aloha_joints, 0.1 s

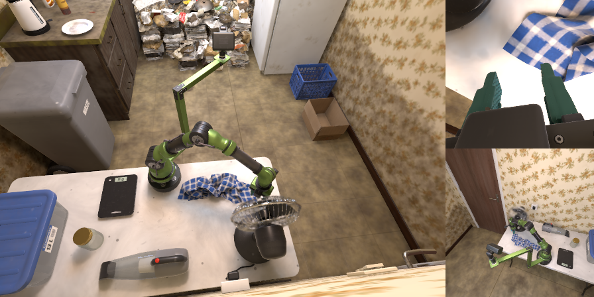R joints -34 40 -15 83 -8 69 82, 455 200 822, 0 0 -100, -100 -9 0, 48. Camera 534 -223 1819, -32 44 -84, 78 62 3
[-0.589, 0.698, -0.263, 1.441, -0.131, 1.202, 1.433, 0.51]

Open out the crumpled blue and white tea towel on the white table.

[-0.575, 0.734, -0.257, 1.481, -0.087, 1.110, 1.452, 0.51]
